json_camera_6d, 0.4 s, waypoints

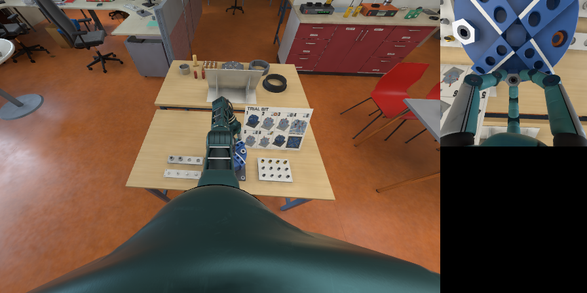R 64 -43 870, 0 53 85, -87 -42 26, 26, tips 0 -22 153, 18 11 153, -18 10 152. Camera 917, 0 -53 -85
{"arm": {"position": [0.064, -0.043, 0.870], "rotation": [-0.497, 0.737, -0.458, -0.868, -0.421, 0.265], "gripper": 0.026, "thumb": [0.000, -0.022, 0.153], "index": [0.018, 0.011, 0.153], "middle": [-0.018, 0.010, 0.152]}}

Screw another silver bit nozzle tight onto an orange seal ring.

{"arm": {"position": [0.063, -0.045, 0.864], "rotation": [-0.240, 0.825, -0.512, -0.971, -0.203, 0.128], "gripper": 0.037, "thumb": [0.000, -0.028, 0.152], "index": [0.023, 0.014, 0.152], "middle": [-0.024, 0.013, 0.152]}}
